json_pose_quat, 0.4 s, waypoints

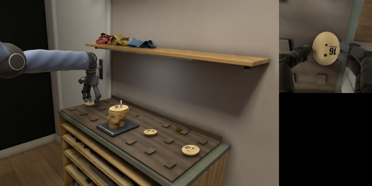R 989 -101 34, 2 0 -100, 23 97 0, 62, tips 0 -42 177, 15 42 178, -15 42 178. Base. Camera 121 -930 441, 83 47 -28, 50 -86 4
{"arm": {"position": [0.989, -0.101, 0.034], "rotation": [0.012, 0.114, 0.993, 0.000], "gripper": 0.062, "thumb": [0.000, -0.042, 0.177], "index": [0.015, 0.042, 0.178], "middle": [-0.015, 0.042, 0.178]}, "base": [0.000, 0.000, 0.000]}

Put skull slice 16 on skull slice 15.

{"arm": {"position": [0.988, -0.101, 0.051], "gripper": 0.045, "thumb": [0.000, -0.028, 0.174], "index": [0.015, 0.029, 0.176], "middle": [-0.015, 0.029, 0.176]}}
